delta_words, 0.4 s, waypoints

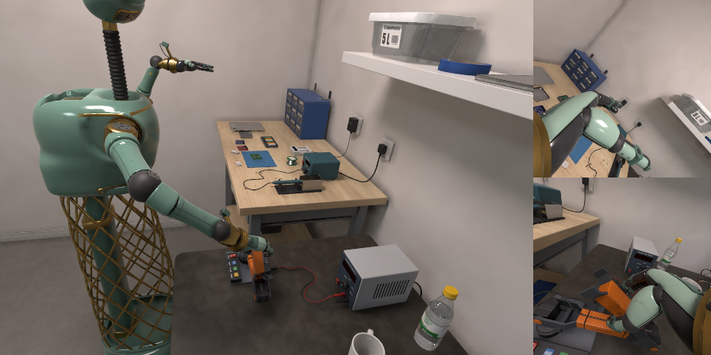R 11 629 688, 0 88 47, 100 0 -1, 42, tips 9 14 104, 18 67 105, 4 69 106. L -254 187 1290, 80 -1 -60, -59 -16 -79, 81, tips 13 10 103, 18 -89 104, 3 -89 105. Camera 795, 3 47 88, 100 -7 0

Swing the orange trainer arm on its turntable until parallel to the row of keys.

R up 6 near 2 cw 1 tipright 1 open 21t503485500i500512500m500510500 L right 0
